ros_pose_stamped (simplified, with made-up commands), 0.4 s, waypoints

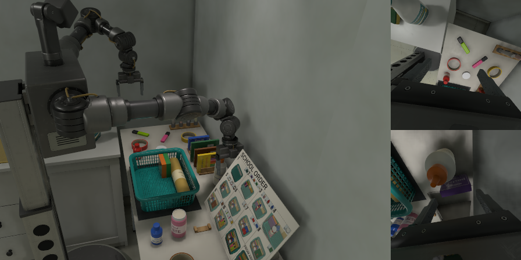R 669 -242 976, -2 -19 -98, 99 -10 0, 92. L 401 380 1122, 0 0 -100, 100 -10 0, 110. Base. Camera 37 -1157 1820, 38 77 -51, 91 -42 4
right_pose: {position: {x: 0.6690, y: -0.2419, z: 0.9759}, orientation: {x: 0.739, y: 0.667, z: -0.071, w: 0.064}}
right_gripper: {position: 0.0922}
left_pose: {position: {x: 0.4010, y: 0.3796, z: 1.1219}, orientation: {x: 0.740, y: 0.672, z: 0.000, w: 0.001}}
left_gripper: {position: 0.1100}
base: {forward: 0.0000, left: 0.0000, turn_left: 0.000}

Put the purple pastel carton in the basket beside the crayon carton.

right_pose: {position: {x: 0.6683, y: -0.2430, z: 0.9513}, orientation: {x: 0.736, y: 0.670, z: -0.071, w: 0.065}}
right_gripper: {position: 0.1049}
left_pose: {position: {x: 0.4009, y: 0.3797, z: 1.1218}, orientation: {x: 0.740, y: 0.672, z: 0.000, w: 0.001}}
